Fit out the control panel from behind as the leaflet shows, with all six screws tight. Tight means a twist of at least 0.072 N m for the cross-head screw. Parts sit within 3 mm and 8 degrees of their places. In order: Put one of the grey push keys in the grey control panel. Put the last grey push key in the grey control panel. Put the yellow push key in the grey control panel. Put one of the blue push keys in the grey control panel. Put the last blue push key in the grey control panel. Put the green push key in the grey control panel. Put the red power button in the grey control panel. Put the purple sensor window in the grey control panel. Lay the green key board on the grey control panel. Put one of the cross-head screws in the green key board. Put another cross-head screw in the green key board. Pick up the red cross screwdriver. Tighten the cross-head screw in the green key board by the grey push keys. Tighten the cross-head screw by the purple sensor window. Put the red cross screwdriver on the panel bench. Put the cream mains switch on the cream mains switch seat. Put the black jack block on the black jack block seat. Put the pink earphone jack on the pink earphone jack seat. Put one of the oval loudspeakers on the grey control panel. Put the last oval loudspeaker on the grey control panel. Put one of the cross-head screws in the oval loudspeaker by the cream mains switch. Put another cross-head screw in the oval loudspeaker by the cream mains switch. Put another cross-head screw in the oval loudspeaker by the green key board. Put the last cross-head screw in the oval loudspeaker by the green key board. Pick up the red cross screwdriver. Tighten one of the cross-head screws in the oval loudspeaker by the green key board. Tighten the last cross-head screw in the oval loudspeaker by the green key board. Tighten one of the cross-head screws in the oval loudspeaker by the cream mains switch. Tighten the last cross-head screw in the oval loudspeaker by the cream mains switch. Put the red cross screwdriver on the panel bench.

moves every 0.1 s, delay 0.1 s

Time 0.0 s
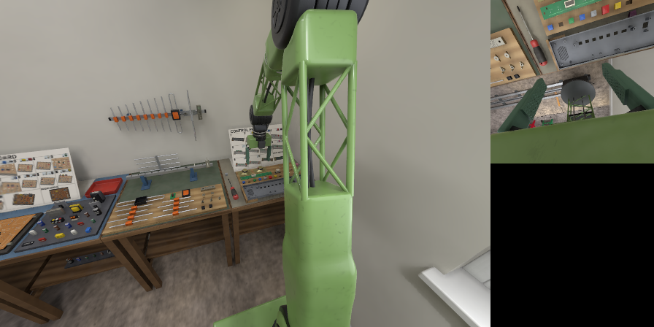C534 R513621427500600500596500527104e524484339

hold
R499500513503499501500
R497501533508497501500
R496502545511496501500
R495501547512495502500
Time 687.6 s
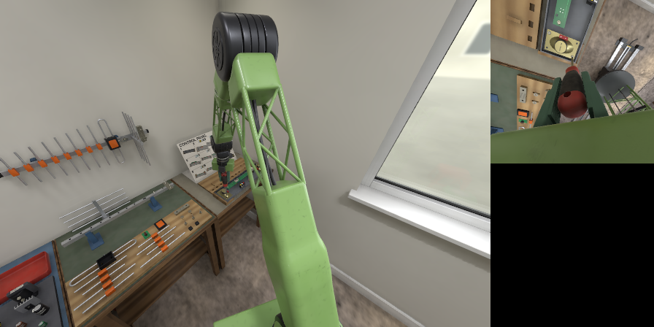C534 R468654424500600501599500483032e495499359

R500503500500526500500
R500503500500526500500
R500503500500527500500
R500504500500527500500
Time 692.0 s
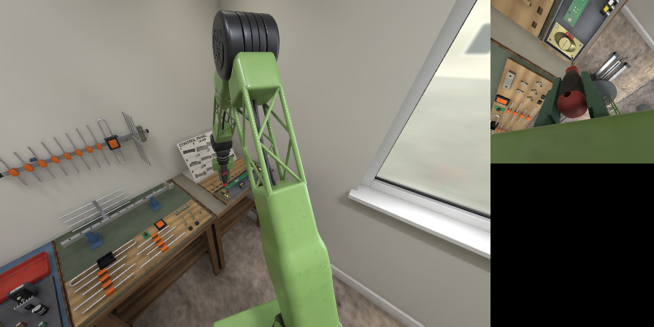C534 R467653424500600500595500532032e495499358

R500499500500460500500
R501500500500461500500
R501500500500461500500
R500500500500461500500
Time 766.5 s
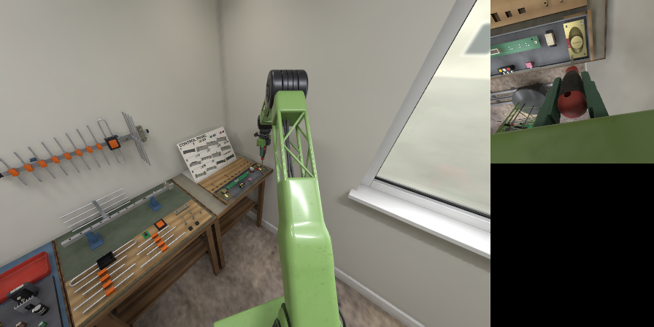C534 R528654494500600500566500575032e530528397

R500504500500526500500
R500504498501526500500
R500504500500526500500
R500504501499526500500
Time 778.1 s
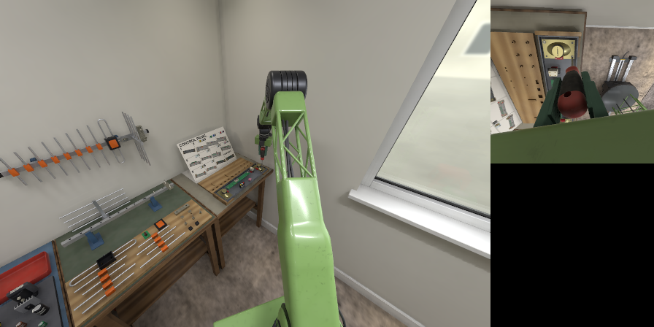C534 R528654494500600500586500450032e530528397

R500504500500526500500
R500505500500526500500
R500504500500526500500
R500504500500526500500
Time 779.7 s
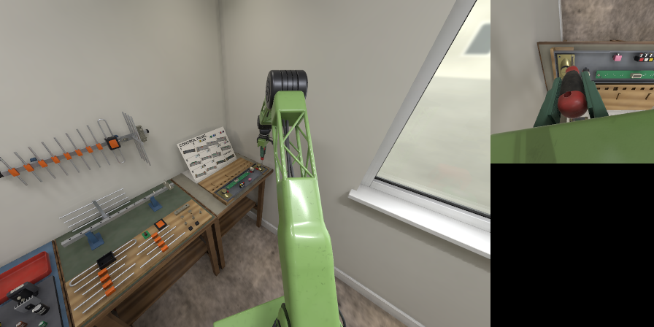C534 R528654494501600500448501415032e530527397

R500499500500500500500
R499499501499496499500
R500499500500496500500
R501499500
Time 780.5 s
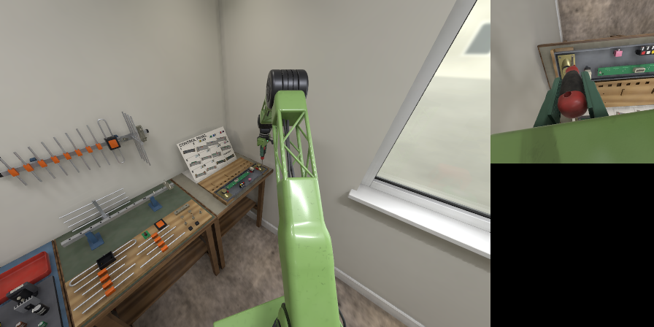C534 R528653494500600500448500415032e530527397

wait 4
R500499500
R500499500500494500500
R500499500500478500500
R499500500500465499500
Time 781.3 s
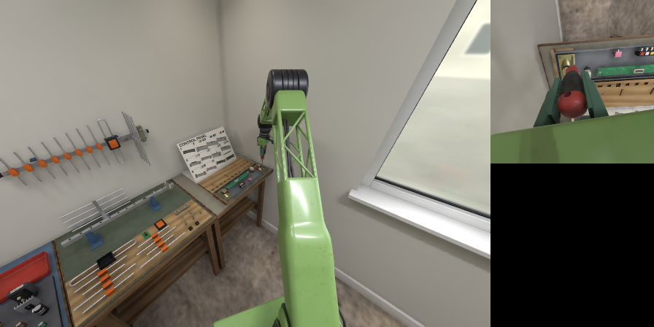C534 R528653494500600500455500410032e530527397

R499500500500461499500
R500500500500461500500
R500500499500461500500
R500500499500461500500
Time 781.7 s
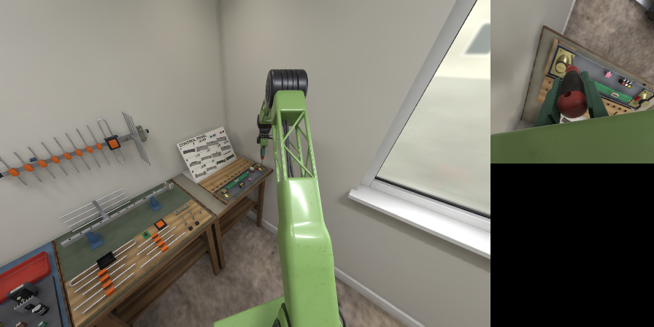C534 R528653494500600501514501401032e530527396

R500499501499461500500
R501500502499461500500
R500500500500461500500
R500500499500460500500
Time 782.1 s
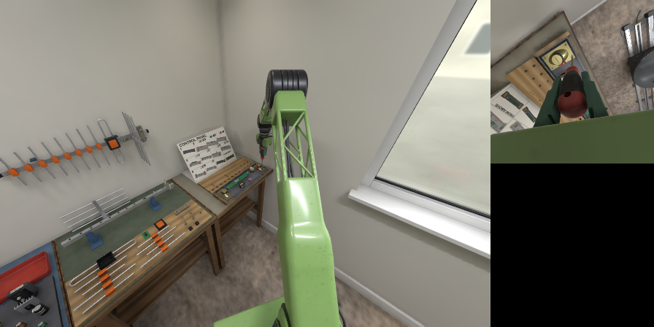C534 R528653494500600500568500426032e530527397

R500499499500460500500
R500500500500461500500
R500500500500461500500
R500500500500461500500
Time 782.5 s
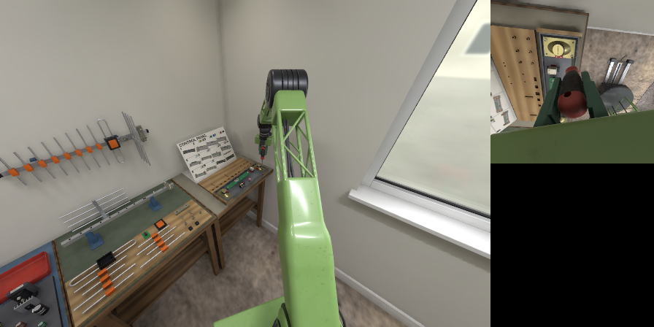C534 R528653494500600500598500479032e530527397

R500500500500461500500
R500499500500460500500
R500500500500460500500
R500500500500461500500
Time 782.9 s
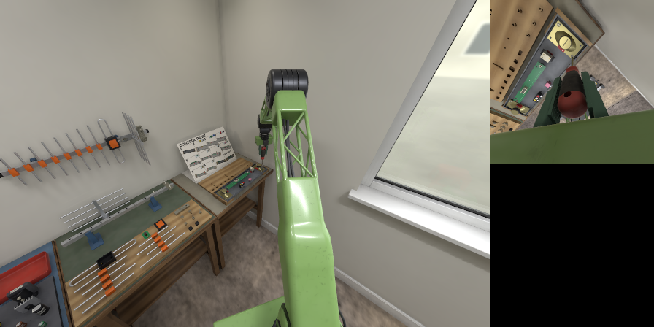C534 R528653494500600500595500532032e530527397

R500500500500461500500
R500500500500461500500
R500500500500467500500
R500499500500482500500
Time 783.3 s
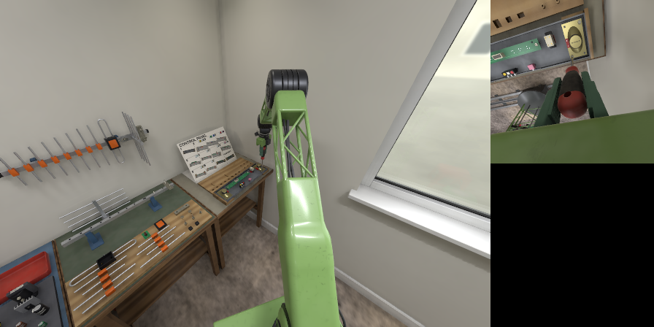C534 R528653494500600500554500584032e530527397

hold
hold
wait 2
R500500500
R500501500
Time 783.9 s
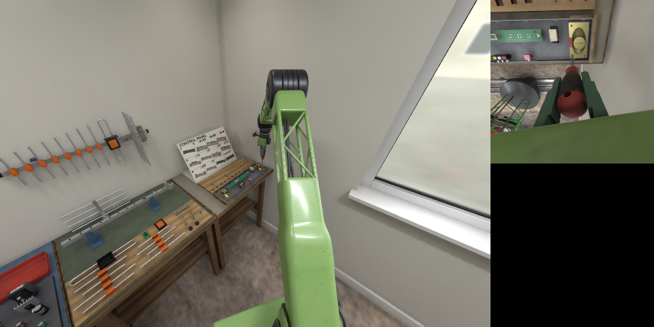C534 R528653494500600500546500589032e530527397

R500502500
R500503500
R500503500
R500502500
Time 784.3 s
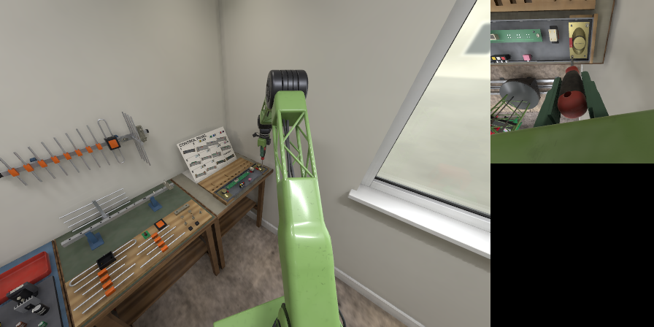C534 R528654494500600500546500589032e530527397

R500502500
hold
R500503500
hold
R500502500
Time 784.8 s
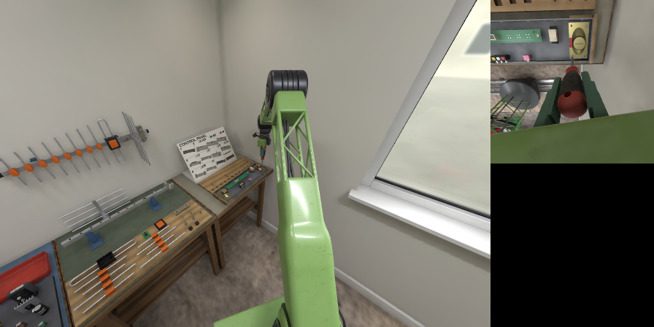C534 R528654494500600500546500589032e530527397

hold
R500502500
R500503500
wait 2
R499504500500504499500
R500504500500514500500
R500504500500523500500
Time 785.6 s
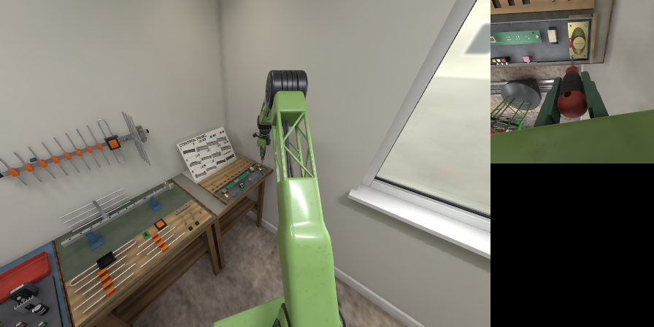C534 R528654494500600500555500584032e530527397

R500504500500526500500
R500504500500526500500
R500504500500526500500
R500504500500526500500
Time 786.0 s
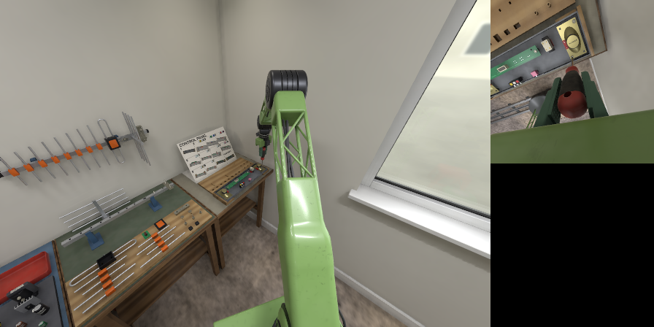C534 R528654494500600501580500560032e530527397

R500504500500526500500
R500504500500527500500
R500504500500527500500
R500504500500526500500
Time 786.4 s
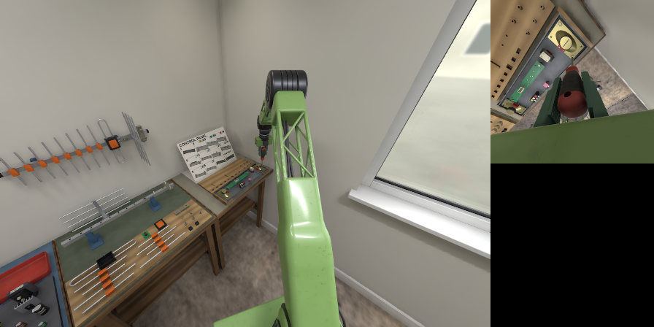C534 R528654494500600501597499524032e530527397

R501504500500526501500
R501504501499526501500
R500504500500526500500
R499504500500527499500
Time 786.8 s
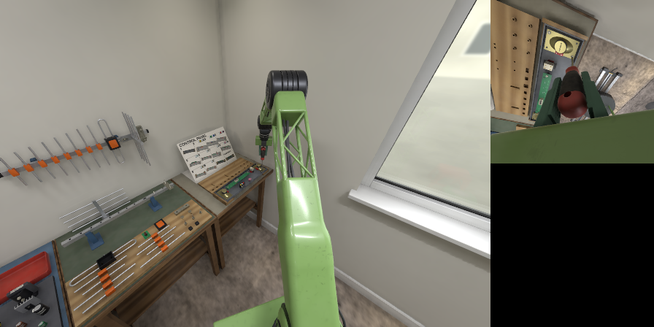C534 R528654494500600500598500480032e530527397

R500504500500527500500
R501504500500526501500
R501504500500526501500
R500504501499526500500
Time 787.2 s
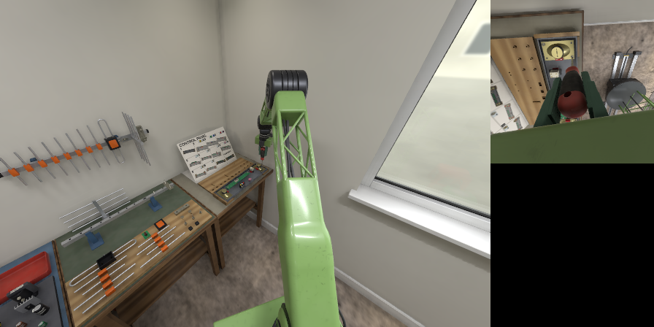C534 R528654494500600501582501443032e530527397

R499504500500526499500
R500504500500526500500
R500504500500526500500
R500504500500527500500
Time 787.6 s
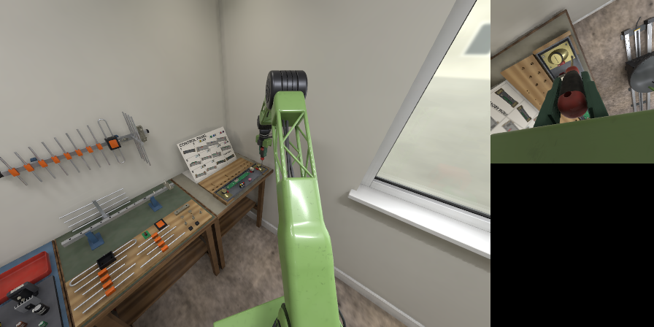C534 R528654494500600500553500415032e530528397

R500504500500527500500
R500504500500526500500
R500504500500526500500
R500504500500526500500
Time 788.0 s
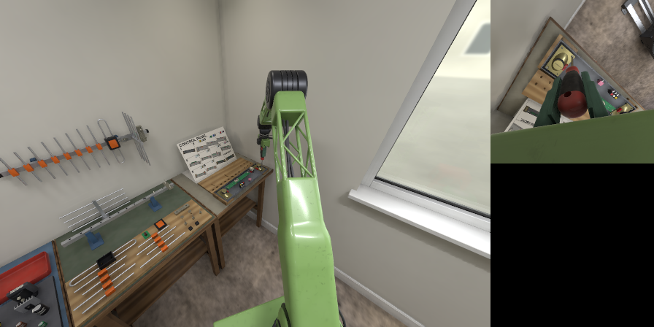C534 R528654494500600501516500401032e530528397

R500504500500526500500
R500504500500526500500
R500504500500527500500
R500504500500527500500
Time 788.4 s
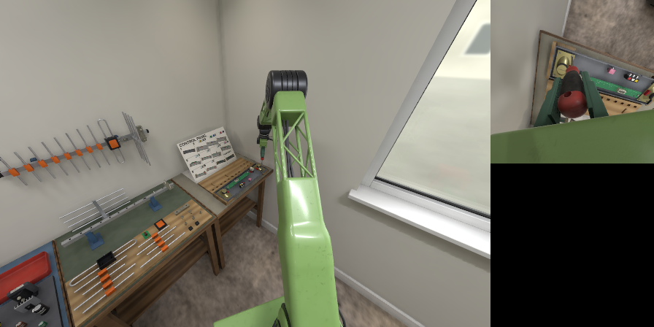C534 R528654494500600500476500403032e530528397

R500504500500526500500
R500502500500521500500
R500499500
R500499500500500500500
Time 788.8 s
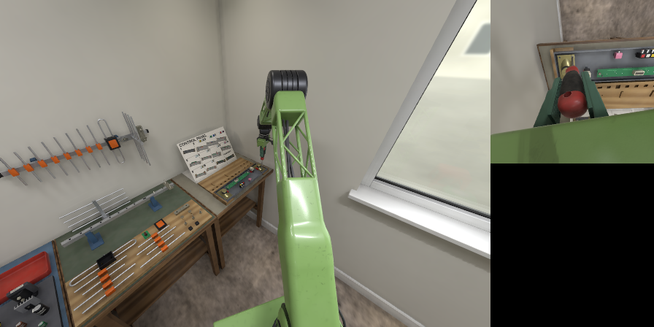C534 R528654494500600500449501414032e530527397

R500499500500496500500
R500499500500496500500
R500498500
R500497500
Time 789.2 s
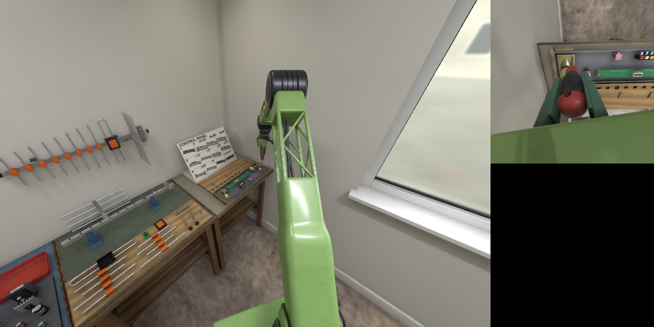C534 R528654494500600500454500411032e530527397

R500497500
R500498500
hold
hold
hold
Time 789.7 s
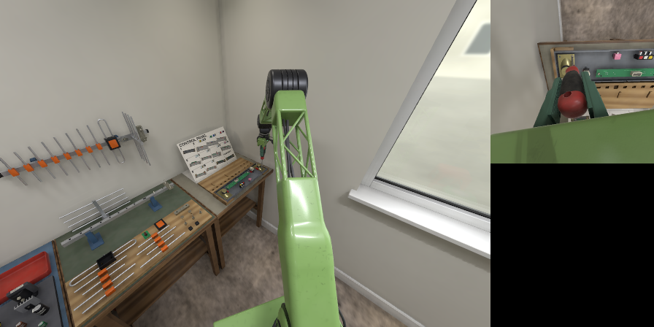C534 R528653494500600500454500411032e530527397

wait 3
R500500500500499500500
R500500500500486500500
R500500500500470500500
R500500500500463500500
R500500500500461500500
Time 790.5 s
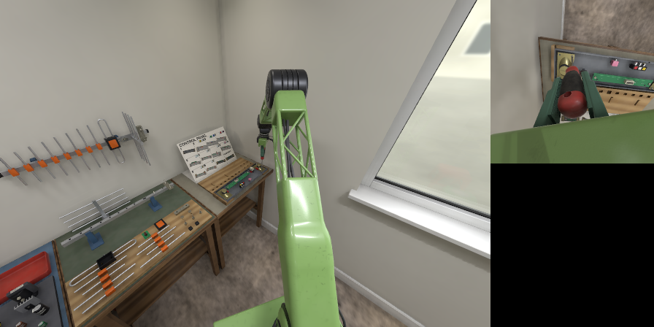C534 R528653494500600500482500402032e530527397

R500499500500461500500
R501499500500461500500
R501500500500461500500
R500500500500461500500
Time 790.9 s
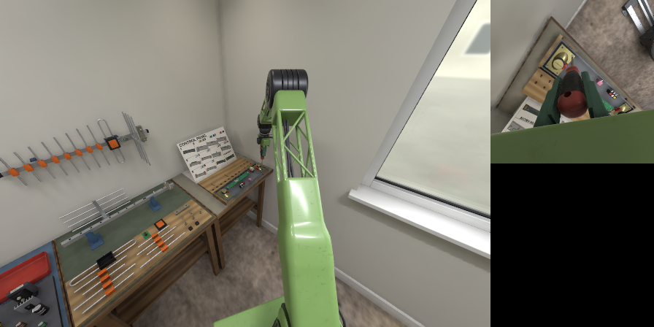C534 R528653494500600501535501406032e530527397

R500500500500460500500
R500500500500460500500
R499500500500461499500
R499499500500461499500
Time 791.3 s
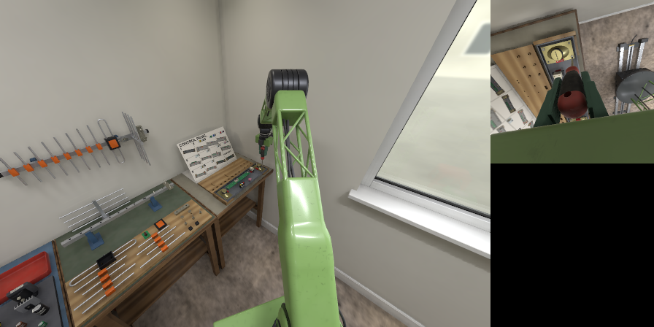C534 R528653494500600501586500450032e530527397

R500499501499461500500
R501500501499461500500
R500501500500460500500
R499500499500460500500
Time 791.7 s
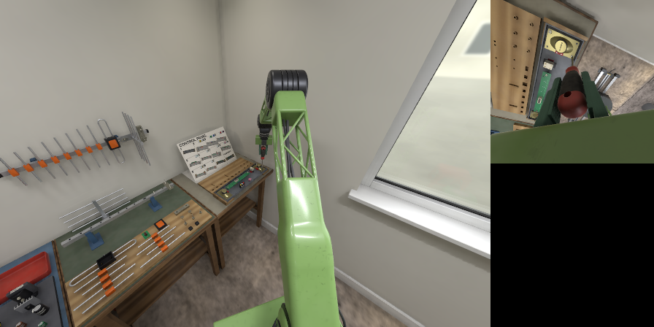C534 R528653494500600500600500508032e530527397

R500499499500461500500
R500500500500461500500
R500500500500461500500
R500500500500461500500
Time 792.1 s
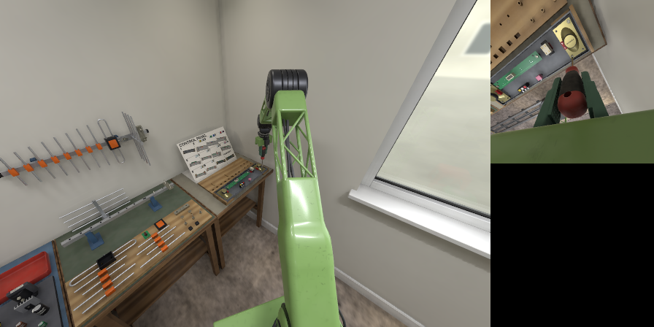C534 R528653494500600500577500564032e530527397

R500499500500462500500
R500499500500474500500
R500500500500490500500
hold
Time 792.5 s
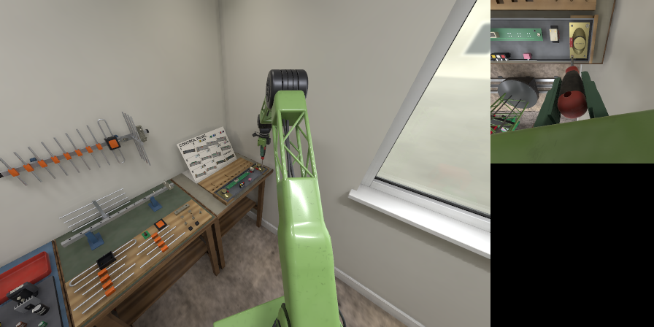C534 R528653494500600500541500591032e530527397

hold
hold
R500500500
R500501500
R500502500
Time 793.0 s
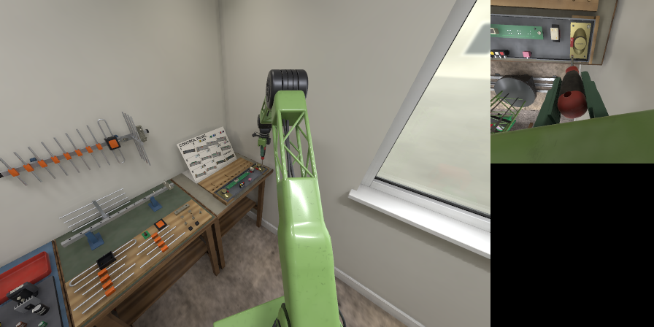C534 R528653494500600500540500591032e530527397

R500503500
R500503500
R500502500
R500502500
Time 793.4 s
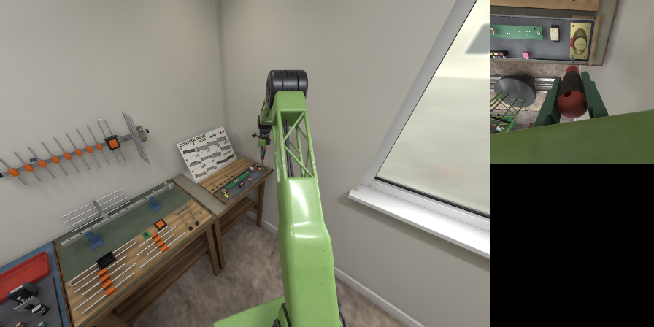C534 R528654494500600500541500591032e530527397

hold
hold
hold
R500503500
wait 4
R500504500
R500504500500504500500
R500504500500514500500
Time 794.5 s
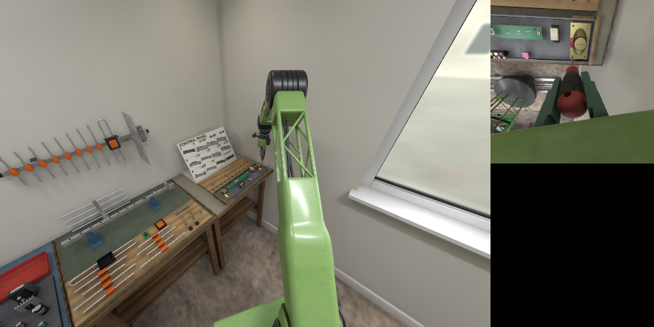C534 R528654494500600500543500590032e530527397

R500503500500523500500
R500504500500526500500
R500504500500526500500
R500504500500526500500
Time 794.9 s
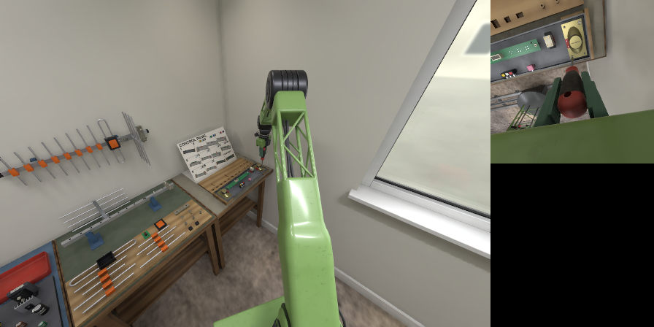C534 R528654494500600501573500569032e530527397

R500504501499526500500
R500504499500526500500
R500504500500526500500
R500504500500526500500
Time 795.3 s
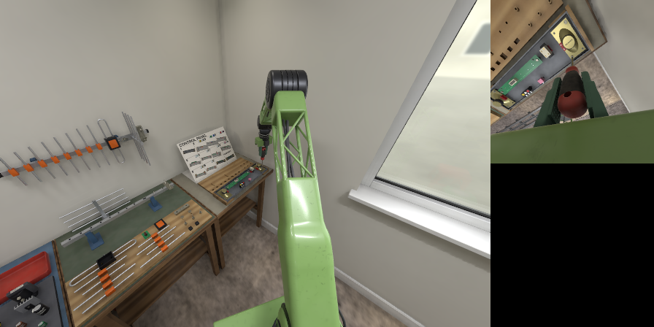C534 R528654494500600501594500535032e530527397

R500504501499527500500
R500504500500527500500
R500504500500526500500
R500504500500526500500
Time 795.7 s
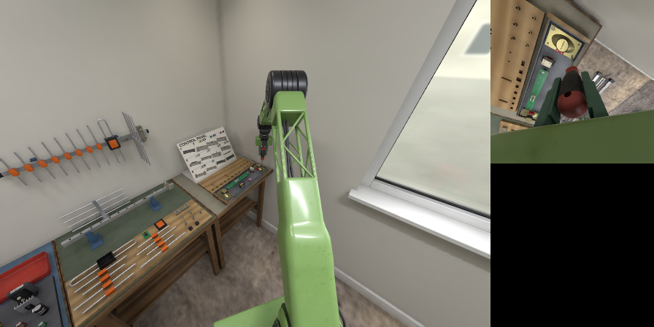C534 R528654494500600500600500500032e530528397

R500504500500526500500
R500504500500526500500
R500504500500526500500
R500504500500526500500
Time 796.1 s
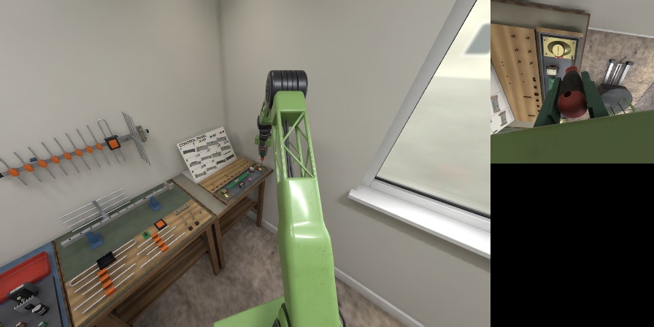C534 R528654494500600500590500457032e530528397

R500504500500527500500
R500504500500527500500
R500504500500526500500
R500505500500526500500
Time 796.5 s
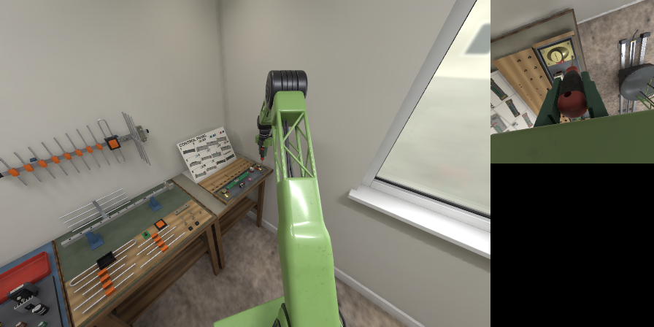C534 R528654494500600501566500425032e530528397

R500504500500526500500
R499504500500526500500
R500504500500526500500
R501504500500526501500
